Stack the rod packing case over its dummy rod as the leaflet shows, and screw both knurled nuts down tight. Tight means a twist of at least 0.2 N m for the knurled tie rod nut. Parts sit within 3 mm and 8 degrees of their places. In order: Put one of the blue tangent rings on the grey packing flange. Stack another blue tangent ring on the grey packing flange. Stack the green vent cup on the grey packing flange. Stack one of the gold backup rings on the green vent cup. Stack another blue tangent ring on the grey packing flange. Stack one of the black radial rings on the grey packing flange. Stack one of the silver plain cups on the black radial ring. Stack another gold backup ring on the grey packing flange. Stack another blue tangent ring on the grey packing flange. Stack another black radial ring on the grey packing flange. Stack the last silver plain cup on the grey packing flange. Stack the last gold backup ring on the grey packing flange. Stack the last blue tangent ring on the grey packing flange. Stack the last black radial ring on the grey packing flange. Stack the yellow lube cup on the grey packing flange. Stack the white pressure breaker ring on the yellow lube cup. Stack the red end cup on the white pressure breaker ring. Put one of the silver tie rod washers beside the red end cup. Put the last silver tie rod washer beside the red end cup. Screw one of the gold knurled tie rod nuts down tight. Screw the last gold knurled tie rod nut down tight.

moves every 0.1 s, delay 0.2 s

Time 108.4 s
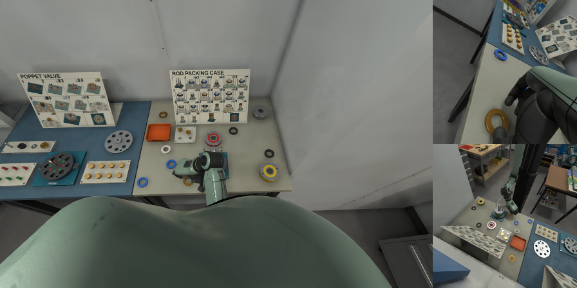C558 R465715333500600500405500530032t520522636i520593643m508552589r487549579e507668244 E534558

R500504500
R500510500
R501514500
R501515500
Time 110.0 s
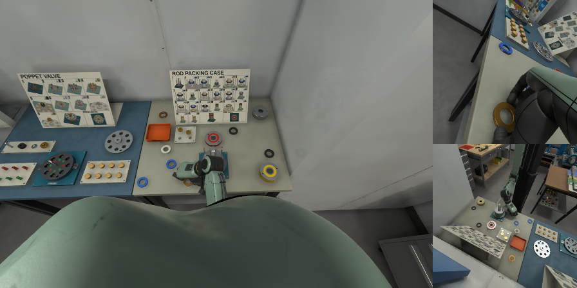C558 R465723333500600500405500530028t521523631i522589631m508552587r487548577e507668244 E534558

R500495500
R500491499i500497500
R500486499t500503498m500500499
R500484500t500504498i500496499r500501499
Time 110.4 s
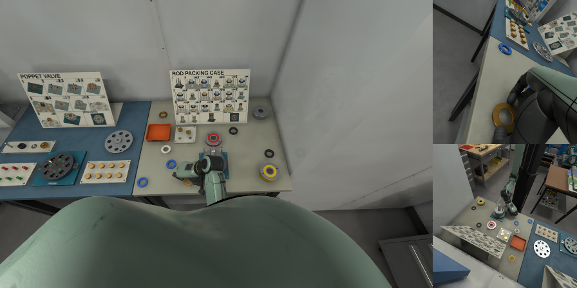C558 R465721333500600500405500530027t522524630i522588630m508552585r487548576e507668243 E534558

R500483500t500507498i501494499m500500498
R500487500i501493498r500501498
R500494500t500507498i501492498m500500498
Rt500508497i501491497
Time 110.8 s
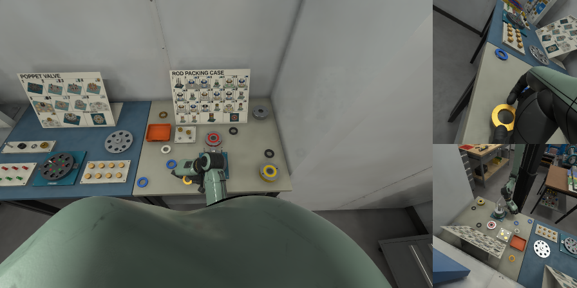C558 R465715333500600500405500530027t522524629i522588631m508553584r487549575e507668244 E534558

Rt500509497m500500498r500500499
hold
R501496501500501500500t500510497i502489497r500500498
R503490502500503500500
R506480504499506500500t500511497i502488496m500501499r500501498
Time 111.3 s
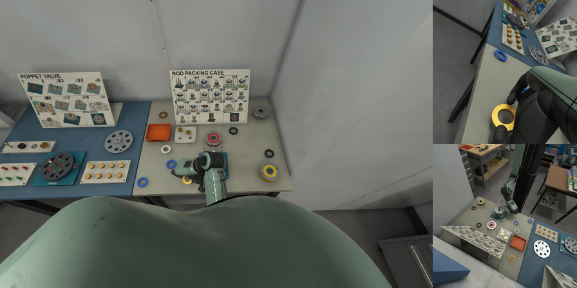C558 R465714333500600500405500530027t522524629i522588631m508553581r487550573e507668244 E534558

R509468506498510501500
R513457509498514501500t501512496i502487495m500500498
R517450511498516501500
R519447513498518501500t501514496i502486495m500500498r500500499
